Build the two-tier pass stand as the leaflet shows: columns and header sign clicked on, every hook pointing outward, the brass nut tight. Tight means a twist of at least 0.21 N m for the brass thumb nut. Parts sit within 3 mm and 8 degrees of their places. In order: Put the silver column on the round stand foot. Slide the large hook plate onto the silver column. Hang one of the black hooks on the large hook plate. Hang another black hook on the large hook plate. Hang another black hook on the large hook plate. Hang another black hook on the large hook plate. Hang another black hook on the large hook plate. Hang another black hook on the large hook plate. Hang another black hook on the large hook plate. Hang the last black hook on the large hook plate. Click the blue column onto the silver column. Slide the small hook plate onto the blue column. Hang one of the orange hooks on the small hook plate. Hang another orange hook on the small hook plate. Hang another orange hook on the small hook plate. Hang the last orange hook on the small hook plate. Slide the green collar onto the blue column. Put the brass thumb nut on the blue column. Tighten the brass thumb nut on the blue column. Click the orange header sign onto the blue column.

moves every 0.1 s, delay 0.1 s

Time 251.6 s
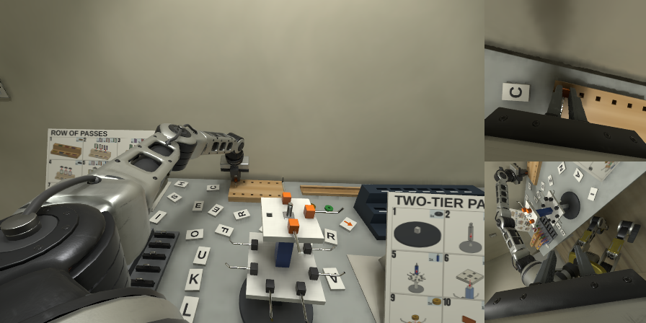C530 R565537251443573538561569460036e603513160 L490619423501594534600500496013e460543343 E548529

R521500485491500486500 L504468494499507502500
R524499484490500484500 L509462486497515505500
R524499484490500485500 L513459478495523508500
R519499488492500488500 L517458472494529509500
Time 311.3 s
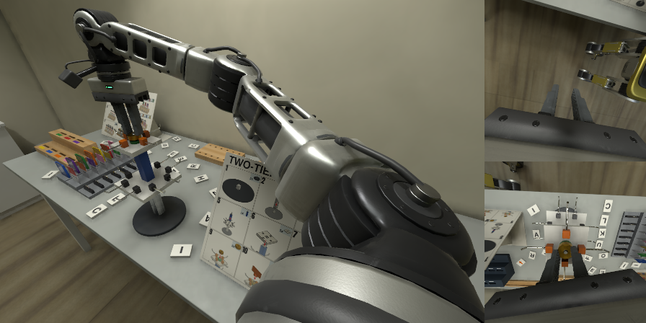C533 R428551362500600500406500534022e494518341 L418551240508598515588500452026e401506161 E442533

R499504500500560500500
R499504501500560500500
R499504501500560500500
R499504501500560500500
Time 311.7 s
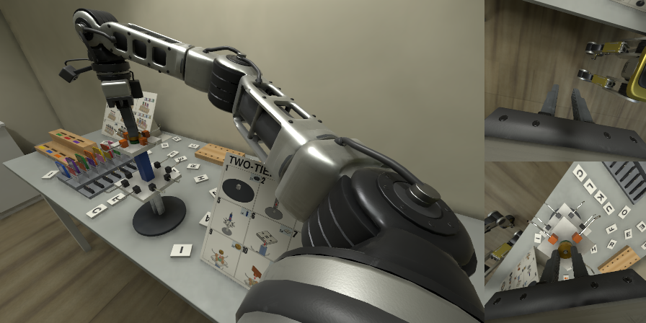C533 R428551362500600500466500594022e494518341 L418551240508598515588500452026e401506161 E442533

R499504501500561500500e503498500
R499504501500561500500
R500504501500560500500
R500504501500560500500
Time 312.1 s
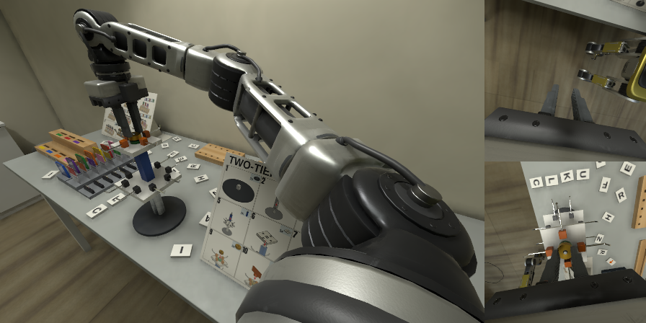C533 R428552362500600500551500586022e494517341 L418551240508598515588500452026e401506161 E442533

R500504501500560500500
R500504501500560499500
R500504500500560499500
R500504500500561500500
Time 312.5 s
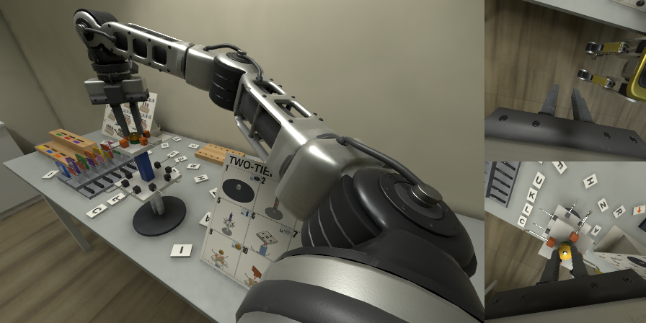C533 R428552362500600500599500516022e494517341 L418551240508598515588500452026e401506161 E442533

R500504501500561500500
R500504501500560500500
R499504500500560500500
R499504500500560500500
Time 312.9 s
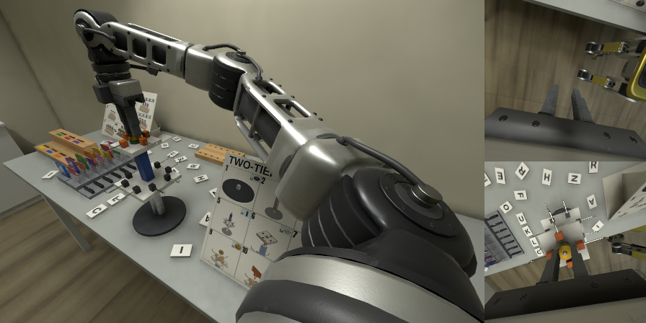C533 R428552362500600500575500433022e494517341 L418551240508598515588500452026e401506161 E442533

R499504501500556500500
R499504501500536500500
R499504501500514500500
hold
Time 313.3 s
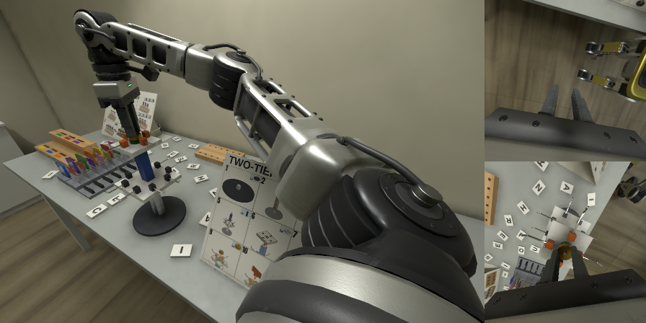C533 R428552362500600500511500401022e494516341 L418551240508598515588500452026e401506161 E442533

hold
R499500501
R499498501500497500500
R499497501500476500500
R500497500500454500500
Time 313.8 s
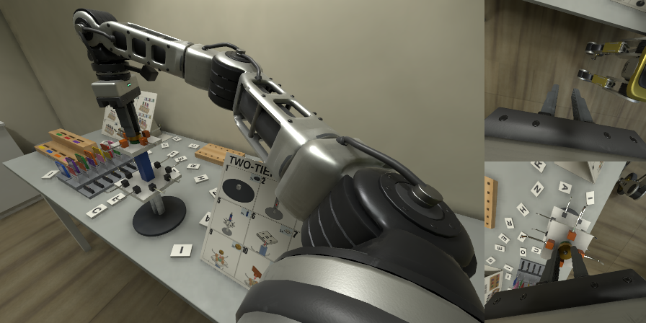C533 R428551362500600500511500401022e494516340 L418551240508598515588500452026e401506161 E442533

R500499500500444500500
R500501500500441500500
R500501500500441500500e502498500
R500500500500441500500
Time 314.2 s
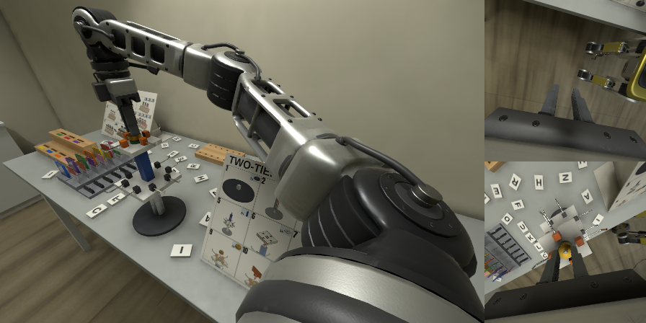C533 R428551362500600500577500436022e493516340 L418551240508598515588500452026e401506161 E442533

R500499500500441500500
R500500500500441500500
R500500500500441500500
R500500500500441500500
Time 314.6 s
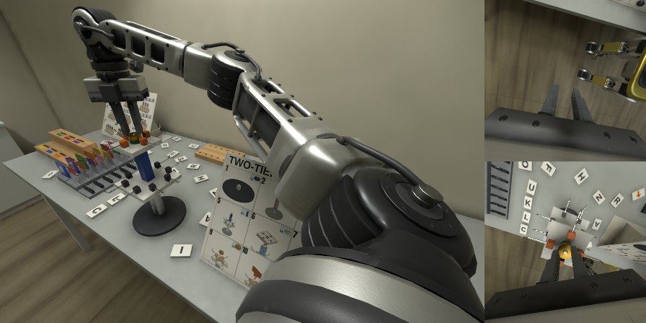C533 R428551362500600500598500518022e494516340 L418551240508598515588500452026e401506161 E442533

R500500500500441500500
R500501500500441500500
R500501500500441500500
R500500500500441500500
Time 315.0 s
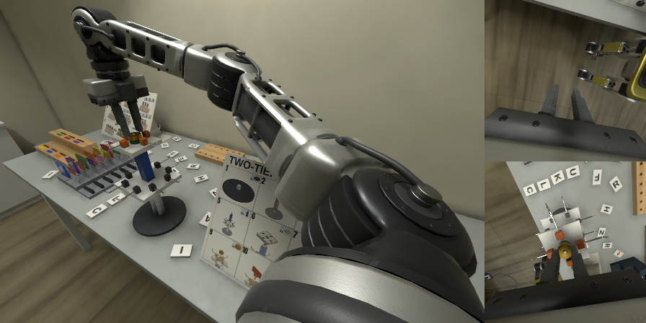C533 R428551362500600500548500588022e494517341 L418551240508598515588500452026e401506161 E442533

R500500500500441500500
R500500500500441500500
R500500500500441500500
R500500500500441500500
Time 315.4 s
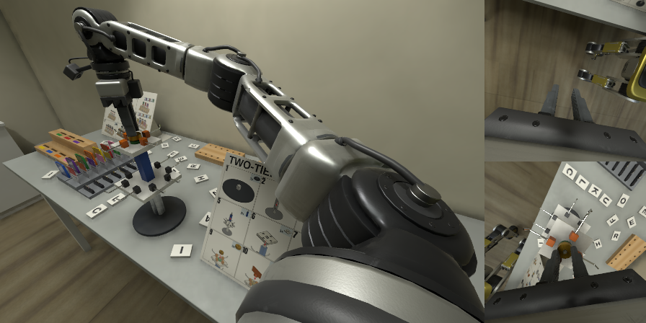C533 R428551362500600500463500593022e494517341 L418551240508598515588500452026e401506161 E442533

R500500500500441500500
R500500500500442500500
R500500500500442499500
R500500500500441499500
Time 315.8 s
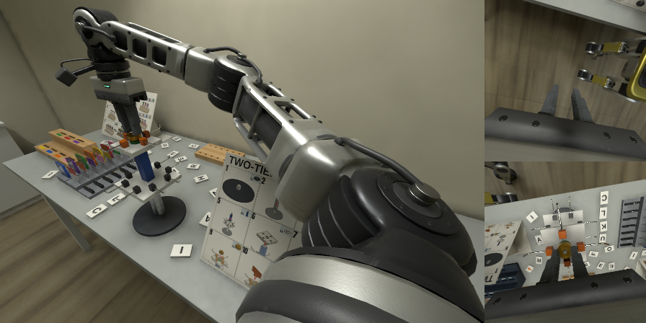C533 R428551362499600500405499531022e494518341 L418551240508598515588500452026e401506161 E442533

R500500500500441500500
R500500500500441500500
R500500500500441500500
R500501500500445500500
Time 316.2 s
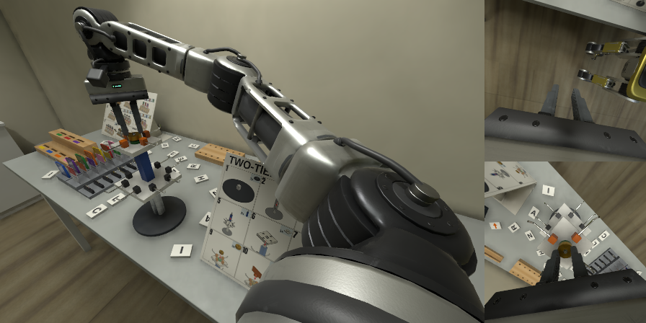C533 R428551362500600500416500447022e494518341 L418551240508598515588500452026e401506161 E442533

R500503500500465500500
R500506500
R500505500500498499500
R500504500500504499500
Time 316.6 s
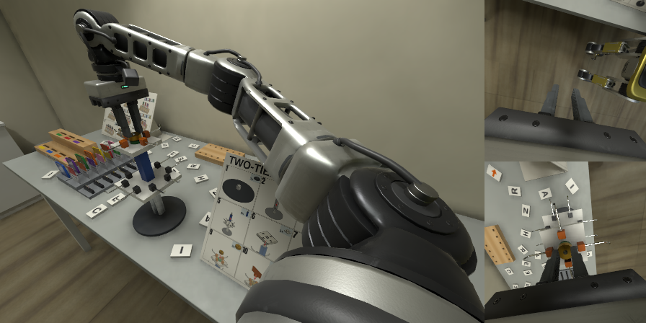C533 R428552362499600500454500411022e494519341 L418551240508598515588500452026e401506161 E442533

R500504501500525500500
R500504501500547500500e502497500
R500504500499558500500
R500504500500560500500
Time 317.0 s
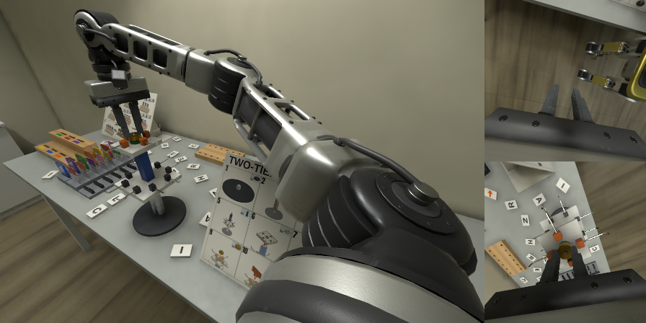C533 R428552362500600500427500431022e494518341 L418551240508598515588500452026e401506161 E442533

R500504501500560500500
R500504501499560500500
R500504501499561500500
R499504500500561500500
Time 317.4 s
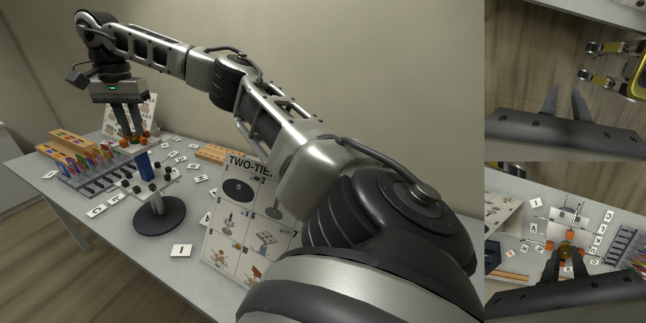C533 R428552362500600500401499512022e494518341 L418551240508598515588500452026e401506161 E442533

R499504499500560500500
R499504500500560500500
R499504500500560500500
R499504500500560500500
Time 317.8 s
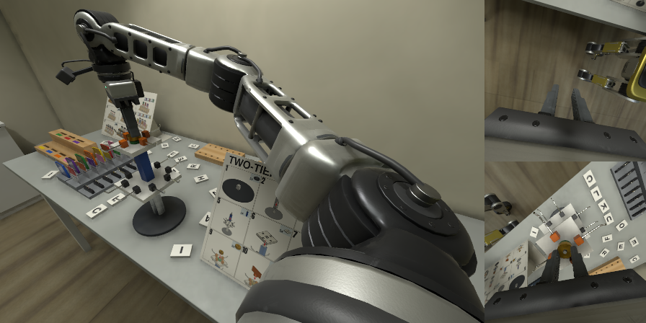C533 R428552362500600500447500585022e494518341 L418551240508598515588500452026e401506161 E442533

R499504500500560500500
R499504501500560500500
R499504501500560500500
R499504501500561500500
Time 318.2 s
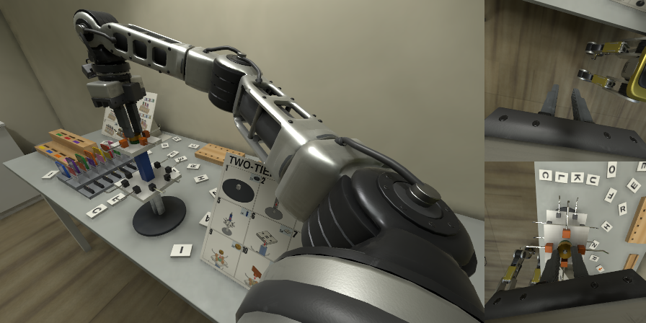C533 R428552362500600500531500595022e494518341 L418551240508598515588500452026e401506161 E442533

R499504502501561500500
R499504501500560500500
R500504501500560500500e502497500
R500504501500560500500
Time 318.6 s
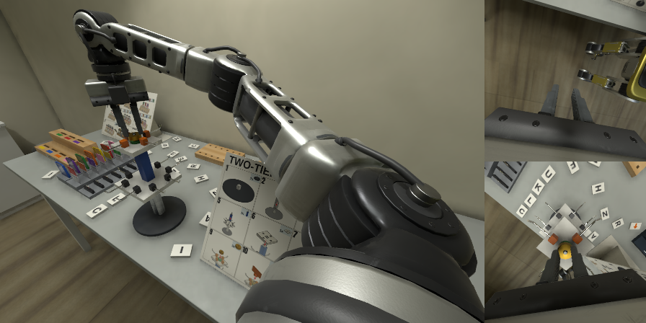C533 R428552362500600500593500537022e494518341 L418551240508598515588500452026e401506161 E442533

R500504501500560500500
R499504500500560500500
R499504500500560500500
R499504500500560500500
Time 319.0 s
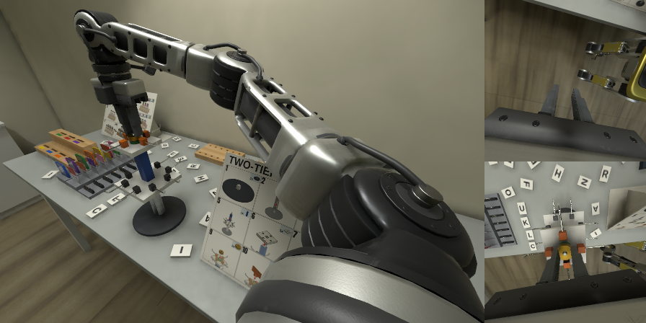C533 R428552362500600500587500451022e494516341 L418551240508598515588500452026e401506161 E442533

R499504501500560500500
R499504501500556500500
R499504501500536500500
R499504501500514500500
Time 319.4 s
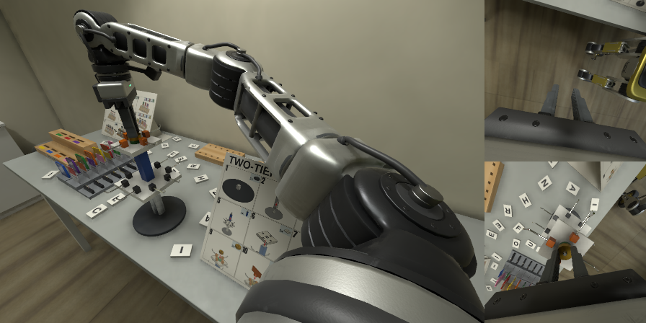C533 R428552362500600500521500402022e494516341 L418551240508598515588500452026e401506161 E442533

hold
hold
R499501501
R499498501500497500500
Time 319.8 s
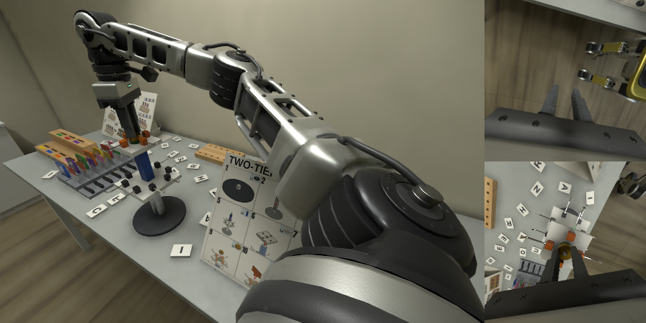C533 R428552361500600500509500400022e494516341 L418551240508598515588500452026e401506161 E442533

R499497501500477500500
R500498500500454500500
R500499500500443500500
R500500500500441500500
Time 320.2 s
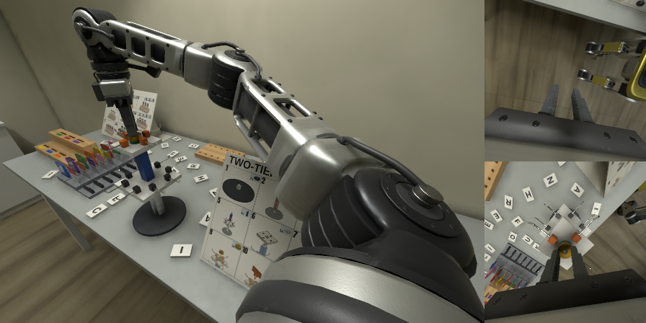C533 R428551362500600500552500415022e494516340 L418551240508598515588500452026e401506161 E442533

R500500500500441500500
R500500500500441500500
R500500500500441500500
R500500500500441500500
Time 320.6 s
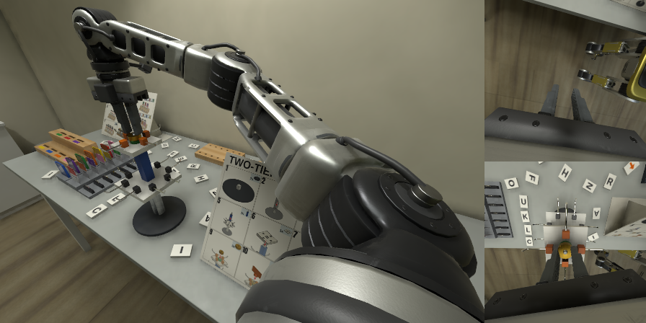C533 R428551362500600500599500486022e494516340 L418551240508598515588500452026e401506161 E442533

R500500500500441500500
R500501500500441500500
R500501500500441500500
R500500501500441500500
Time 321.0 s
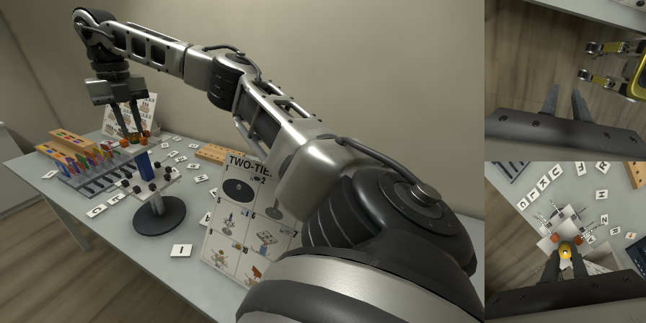C533 R428551362500600500574500567022e494517341 L418551240508598515588500452026e401506161 E442533

R500500500500441500500
R500500500500441500500
R500500500500441500500
R500500500500442500500
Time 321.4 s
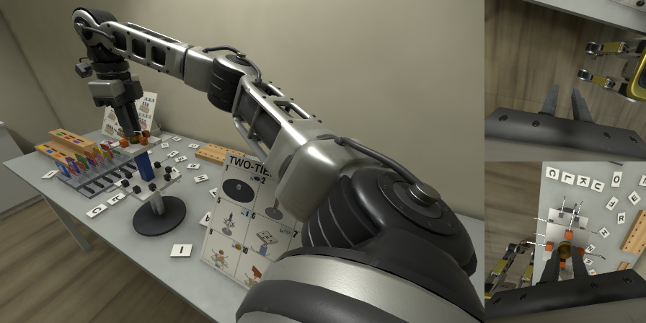C533 R428551362500600500495500600022e494518341 L418551240508598515588500452026e401506161 E442533

R500500500500442500500e501497500
R500500500500441500500
R500499500500441500500
R500500500500441500500
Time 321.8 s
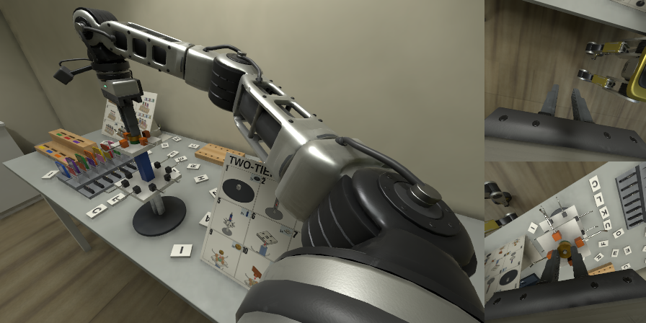C533 R428551362500600500420499560022e494517341 L418551240508598515588500452026e401506161 E442533

R500500500500441500500
R500500500500441499500
R500500500500441499500
R500500500500441500500
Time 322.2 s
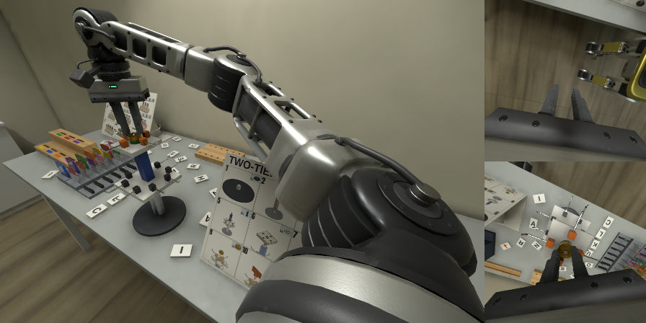C533 R428551362500600500403500477022e494518341 L418551240508598515588500452026e401506161 E442533

R500500500500441500500
R500501500500445500500
R500504500500465500500
R500506500
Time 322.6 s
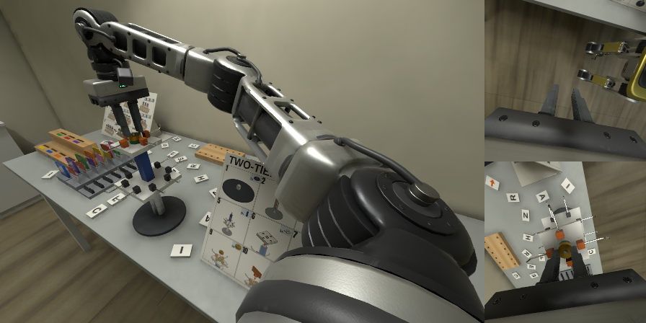C533 R428551362500600500450500413022e494518341 L418551240508598515588500452026e401506161 E442533

R500504500
R500504500500504499500
R500504500500525499500
R500504500500547500500
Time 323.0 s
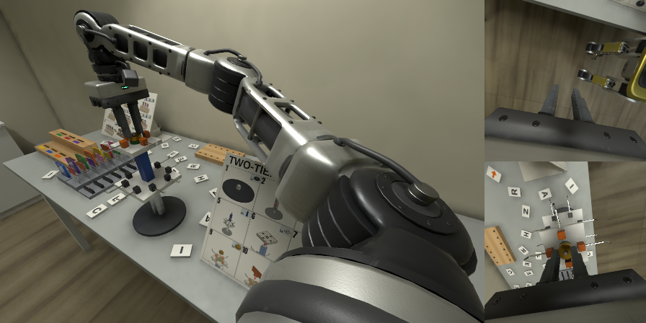C533 R428552362500600500449500414022e494519341 L418551240508598515588500452026e401506161 E442533

R499504500500558500500
R499504501499560500500
R499504500499560500500
R499504500500560500500
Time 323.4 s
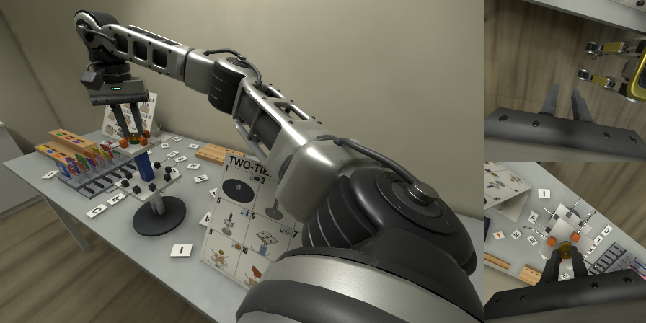C533 R428552362500600500402500480022e494519341 L418551240508598515588500452026e401506161 E442533

R499504500500560500500e502498500
R499504500500560500500
R499504500500560500500
R499504500500560500500
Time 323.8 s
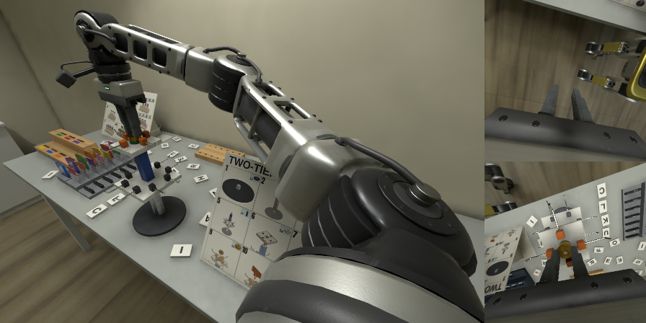C533 R428552362500600500422500563022e494518341 L418551240508598515588500452026e401506161 E442533

R499504500500560500500
R499504501500560501500
R499504501500560500500
R499504501500560500500
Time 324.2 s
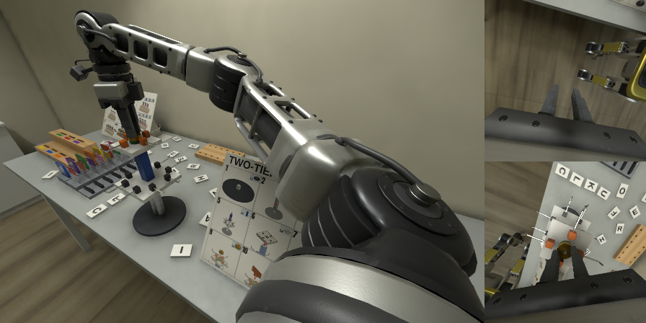C533 R428552362500600500499500600022e494518341 L418551240508598515588500452026e401506161 E442533

R499504500500560500500
R500504500500560500500
R500504501500560500500
R499504501500560500500
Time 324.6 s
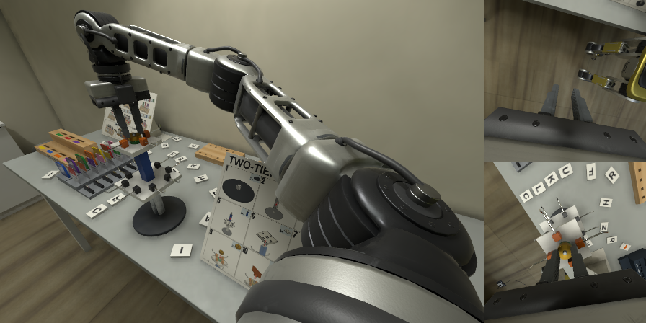C533 R428552362500600500576500565022e494518341 L418551240508598515588500452026e401506161 E442533

R500504501500560500500
R500504500500560500500e502496500
R499504500499560500500e500497500
R499504500499560500500
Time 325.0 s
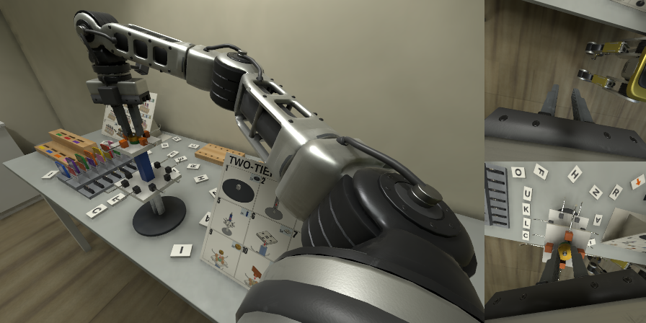C533 R428552362500600501598500482022e494517341 L418551240508598515588500452026e401506161 E442533

R499504500500560500500
R499504500500560500500
R499504500500560500500
R499504500500556500500
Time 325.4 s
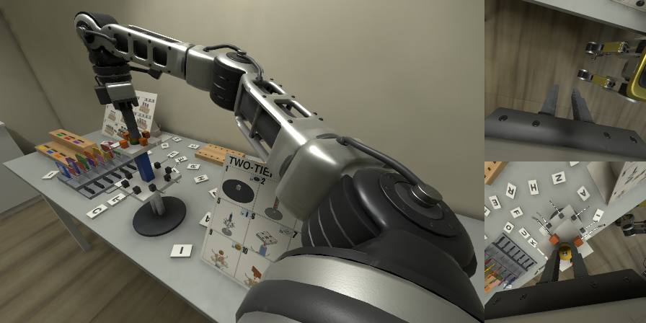C533 R428553362500600500549500413022e494517341 L418551240508598515588500452026e401506161 E442533

R499504501500535500500
R499504501500513500500
R499504501500503500500
hold
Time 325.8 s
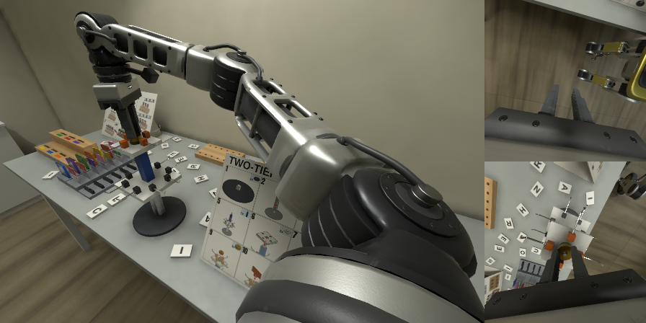C533 R428553362500600500509500400022e494517341 L418551240508598515588500452026e401506161 E442533

R499503501
R499501501
R499498501500496500500
R499497501500476500500
R499498500500454500500
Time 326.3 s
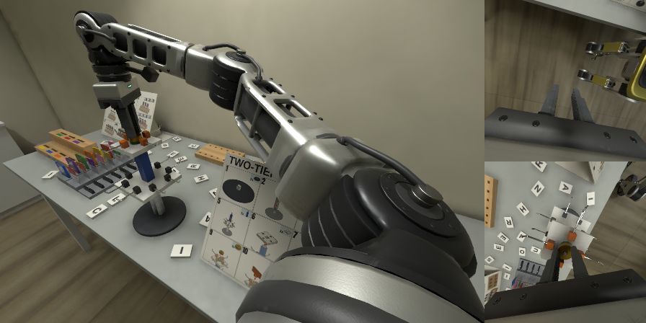C533 R428552362500600500516500401022e494516341 L418551240508598515588500452026e401506161 E442533

R500499500500444500500
R500500500500441500500
R500500500500441500500
R500500500500441500500
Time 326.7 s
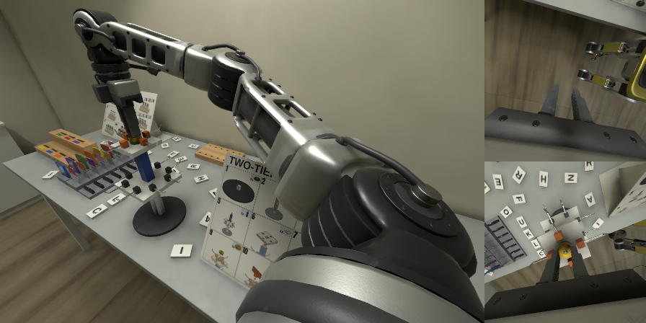C533 R428552362500600500583500445022e494517341 L418551240508598515588500452026e401506161 E442533

R500500500500441500500
R500501500500441500500
R500501500500441500500
R500500500500441500500
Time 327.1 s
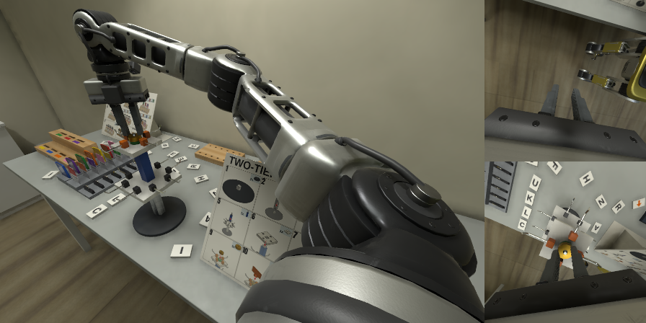C533 R428552362500600500596500529022e494517341 L418551240508598515588500452026e401506161 E442533

R500499500500441500500
R500500500500441500500
R500500500500441500500
R500500500500441500500
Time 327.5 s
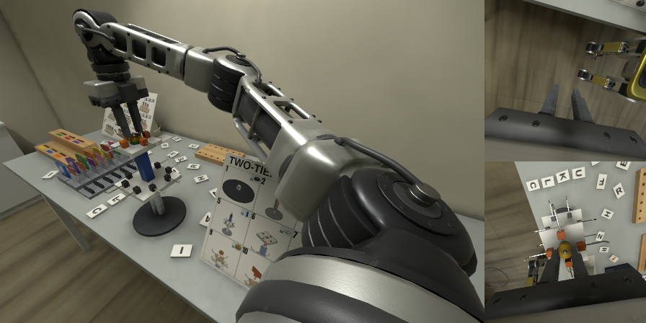C533 R428552362500600500538500592022e494518341 L418551240508598515588500452026e401506161 E442533

R500500500500441500500
R500500501500441500500
R500500501500441500500
R500500500499442500500
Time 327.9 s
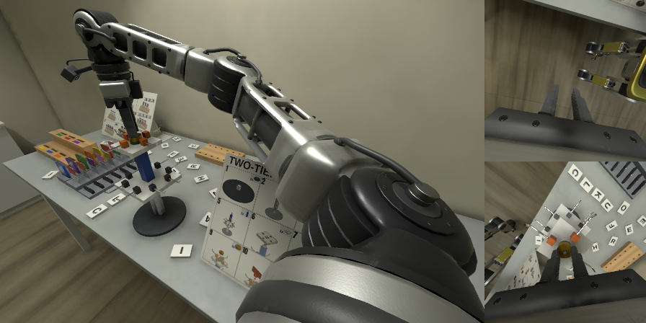C533 R428552362500600500453499588022e494518341 L418551240508598515588500452026e401506161 E442533

R500500499500442500500
R500500499500441500500
R500500500500441500500
R500501500500441499500
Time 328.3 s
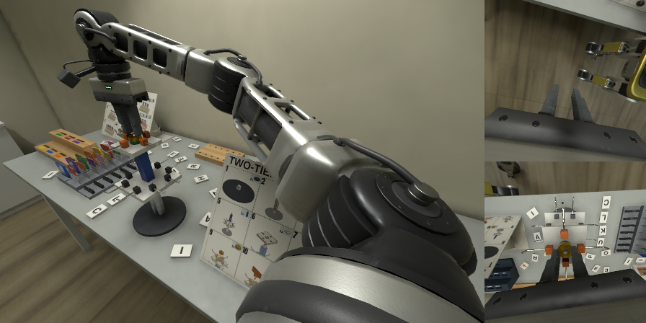C533 R428552362500600500402500520022e494519341 L418551240508598515588500452026e401506161 E442533

R500501500500441499500e501497498
R500500500500441500500
R500499500500441500500
R500500500500445500500
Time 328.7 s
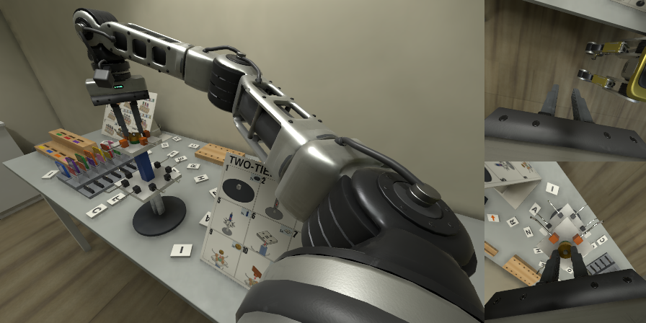C533 R428551362500600500422500437022e494517341 L418551240508598515588500452026e401506161 E442533

R500503500500465500500
R500506500
hold
R500504501500504500500
